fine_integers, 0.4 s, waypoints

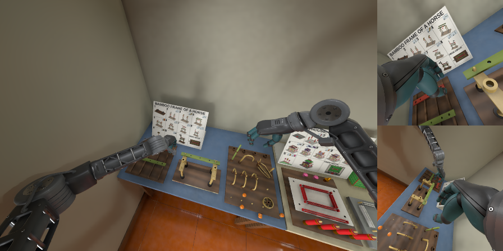R 536 -252 419, 0 -1 -100, 24 97 -1, 36, tips 15 21 124, 24 73 126, 7 72 126, -10 40 66. L 620 145 173, -1 -1 -100, -99 16 0, 30, tips 15 -24 125, 24 -69 126, 6 -69 125, -10 -40 66. Base. Camera 237 7 856, 64 6 -76, 9 -100 0
53630,-25232,41889,3871,31171,-104,3594,1480,2150,12435,2405,7250,12599,651,7236,12560,-1004,3999,6556,61958,14452,17300,20351,-23811,34,3022,1466,-2393,12453,2377,-6923,12553,593,-6906,12503,-968,-4021,6572,0,0,0

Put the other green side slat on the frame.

53624,-25250,41876,3870,31172,-114,3583,1495,2138,12434,2404,7256,12597,649,7243,12557,-1006,3998,6566,59917,27205,9240,20232,-23976,2,3025,1482,-2400,12454,2375,-6927,12551,589,-6837,12511,-966,-4020,6582,-1,1,0
